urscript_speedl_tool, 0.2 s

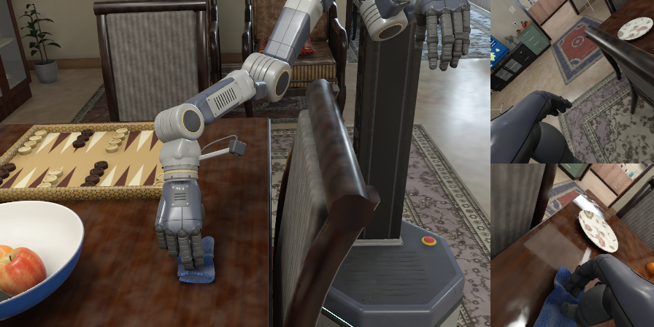R -115 551 694, 1 100 0, 2 0 -100, 13, tips 14 31 125, 24 61 125, 6 58 126, -10 40 66, -21 39 60. L 319 259 887, 0 100 0, 4 0 100, 96, tips 15 12 123, 21 -106 124, 4 -106 125, -13 -107 122, -28 -104 102. Camera 1316, -2 47 88, 100 5 0

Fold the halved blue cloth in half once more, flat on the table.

speedl(in_tool([0.000, 0.000, 0.000, 0.00, 0.00, 0.00]), a=5) # right
rq_move(255) # right
set_thumb([0.004, -0.008, 0.002]) # right
set_index([0.000, -0.010, 0.001]) # right
set_middle([0.001, -0.010, 0.006]) # right
set_ring([0.000, 0.000, 0.000]) # right
set_little([0.000, 0.000, 0.000]) # right
speedl(in_tool([0.000, 0.000, 0.000, 0.00, 0.00, 0.00]), a=5) # left
rq_move(0) # left
set_thumb([0.000, 0.000, 0.000]) # left
set_index([0.000, 0.000, 0.000]) # left
set_middle([0.000, 0.000, 0.000]) # left
set_ring([0.000, 0.000, 0.000]) # left
set_little([0.000, 0.000, 0.000]) # left
